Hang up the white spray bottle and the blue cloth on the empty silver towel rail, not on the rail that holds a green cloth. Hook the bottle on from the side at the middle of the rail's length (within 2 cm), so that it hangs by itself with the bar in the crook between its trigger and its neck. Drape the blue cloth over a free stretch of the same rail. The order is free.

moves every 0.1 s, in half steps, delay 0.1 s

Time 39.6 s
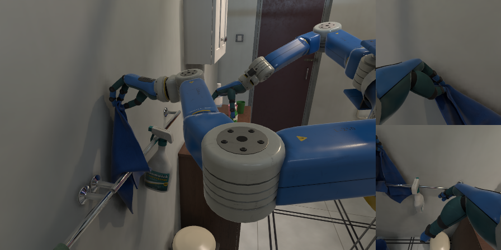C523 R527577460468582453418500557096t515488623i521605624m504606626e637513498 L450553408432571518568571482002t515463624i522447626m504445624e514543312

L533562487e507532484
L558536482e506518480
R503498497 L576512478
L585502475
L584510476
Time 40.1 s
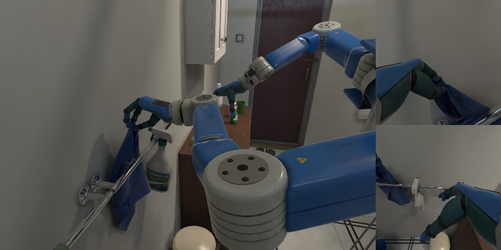C523 R527577460468582453418500557096t515488623i521605624m504606626e637513498 L460566405432571519568571482002t515463624i522447626m504445624e516550307

L581522476e507520484
L576536478e507522487
L571548480e509530492
L562558483e510536496
L554568486e511542497
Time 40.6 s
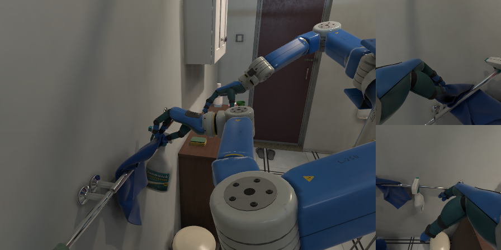C523 R527577460468582453418500557096t515488623i521605624m504606626e637513498 L479572400432571519568571482002t515463624i522447626m504445624e518556303

L542574489e513544499
L530578490e516546499
L518578490500500497500e516540499
L509578494500500494500e514536500
L499578499499500493500e513532504
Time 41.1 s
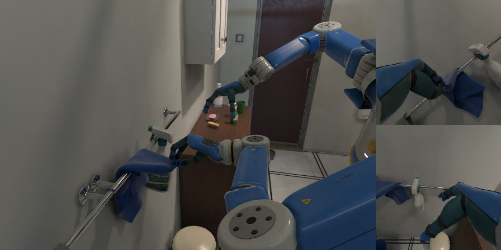C523 R527577460468582453418500557096t515488623i521605624m504606626e637513498 L490591397432571518568571482002t515463624i522447626m504445624e522567302

L489574500497500489500e510524504
L482570501497500486500e508518506
L475564506497502486500e506514509
L466558508497502489500e504512513
L462552510499500490500e501510516
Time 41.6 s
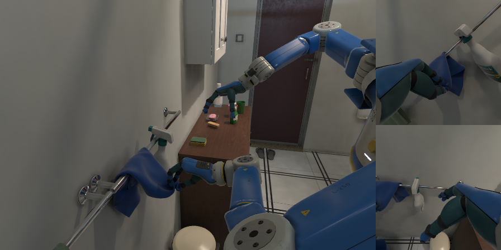C523 R527577460468582453418500557096t515488623i521605624m504606626e637513498 L487614398439578517575563480002t515463624i522448626m504445624e524573303

L462544510499500490500
L470530507
L480516503500500497500
hold
hold
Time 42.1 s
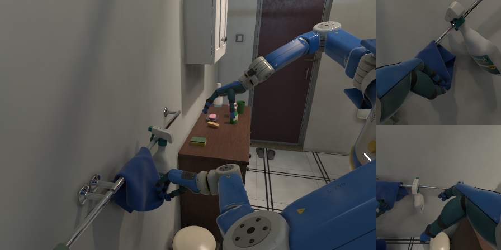C523 R527577460468582453418500557096t515488623i521605624m504606626e637513498 L478624400445582516579558479002t515463624i522448626m504445623e525575307

L503498497
hold
hold
hold
hold
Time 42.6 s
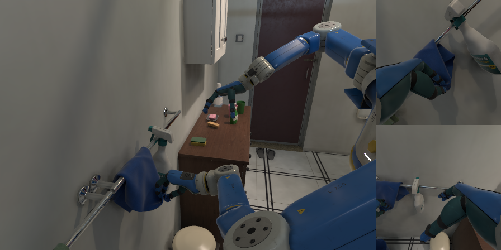C523 R527577460468582453418500557096t515488623i521605624m504606626e637513498 L478625400445582516579558479002t515463624i522448626m504445623e525575307

hold
hold
hold
hold
hold
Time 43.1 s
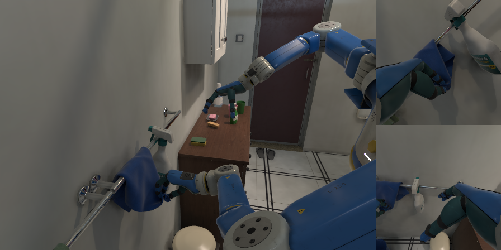C523 R527577460468582453418500557096t515488623i521605624m504606626e637513498 L478625400445582516579558479002t515463624i522448626m504445623e525575307

hold
hold
L499504499
L496510499
L496516499
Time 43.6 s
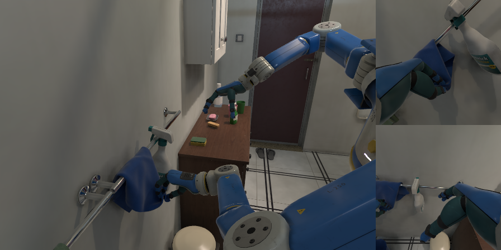C523 R527577460468582453418500557096t515488623i521605624m504606626e637513498 L478625400445582516579558480002t515463624i522448626m504445623e525575307

L496514499
L497508500
Li496524488
Lt502484494i498512495m500497500
L503496497t500509500i499487501m500482502
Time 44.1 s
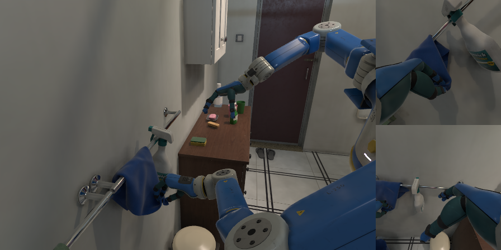C523 R527577460468582453418500557096t515488623i521605624m504606626e637513498 L476628401445582516579557480002t515463624i522448626m504445623e525577308

Lt500526501i500472500m500477502
Lt501529501i500470499m500482501
Lt501520500m500486500
Lt500507500
Lt500501500
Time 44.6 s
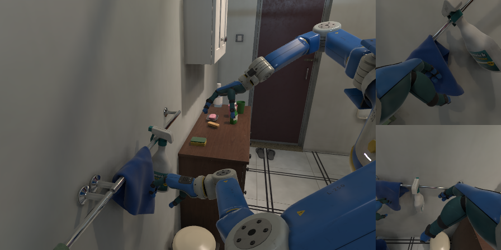C523 R527577460468582453418500557096t515488623i521605624m504606626e637513498 L477628401445582516579558479056t515490625i521418626m504420626e525577308

hold
Li500501500
hold
hold
Lt500501500i500499500
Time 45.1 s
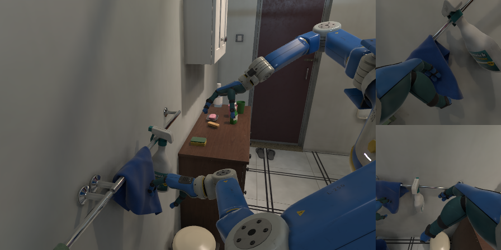C523 R527577460468582453418500557096t515488623i521605624m504606626e637513498 L477628401445582516579558479060t515491625i521416626m504416625e525577308

L506492497
L514486494t500502500i500498500m500498500
L525478492i500498500
L535470487t500504500i500496500m500496500e496488487
L540464483
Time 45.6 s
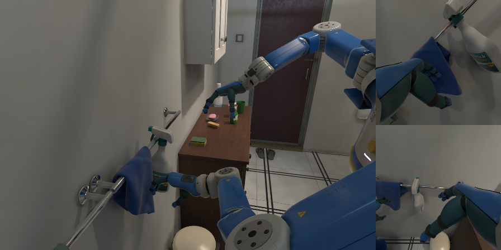C523 R527577460468582453418500557096t515488623i521605624m504606626e637513498 L479626400445582516579558479063t515492625i521414626m504414625e525577306

L543462478t500506500i500494500m500494500
L545464463t500506500i500495500m500494500
L544466448t500506500i500494500m500494500
L541470434t500508500i500493500m500493500e506476441
L541472425t500507500i500494500m500493500
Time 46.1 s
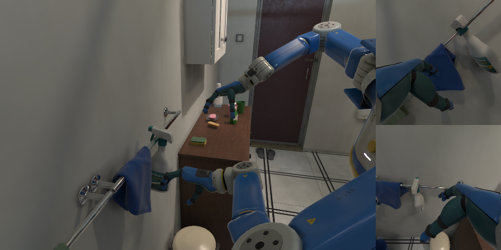C523 R527577460468582453418500557096t515488623i521605624m504606626e637513498 L490617393445582516579558479079t515500625i521406626m504406625e526573298

L540472424t500508499i500495500m500491500
L537474429t500506499i500494499m500493500
L528478446t500504499i500495499m500495500
L519486468
L509492486
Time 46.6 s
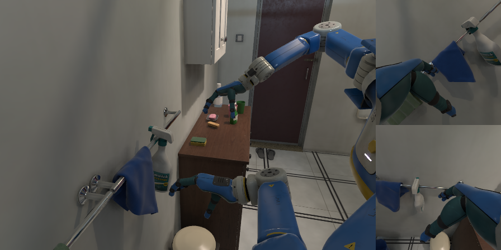C523 R527577460468582453418500557096t515488623i521605624m504606626e637513498 L499611376445582516579558479096t515510624i522396625m504395626e530567282

hold
hold
hold
hold
hold
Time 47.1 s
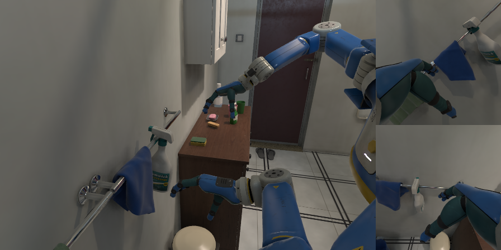C523 R527577460468582453418500557096t515488623i521605624m504606626e637513498 L500610373445582516579557479096t515512623i522395624m504394626e530567280

hold
L503498500
hold
hold
hold
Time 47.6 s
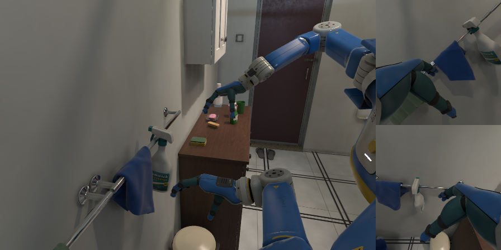C523 R527577460468582453418500557096t515488623i521605624m504606626e637513498 L500610374445582516579558479096t515512623i522394624m504394626e530567280

hold
hold
hold
hold
hold
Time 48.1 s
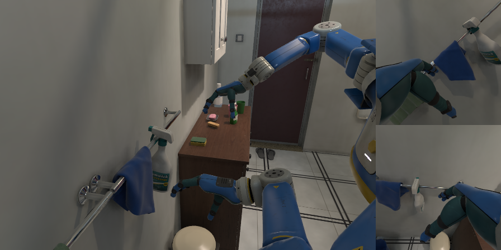C523 R527577460468582453418500557096t515488623i521605624m504606626e637513498 L500610374445582516579558479096t515512623i522394624m504394626e530567280

hold
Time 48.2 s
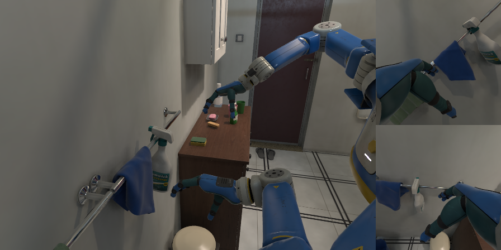C523 R527577460468582453418500557096t515488623i521605624m504606626e637513498 L500610374445582516579558479096t515512623i522394624m504394626e530567280

hold
hold
hold
hold
hold
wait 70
done
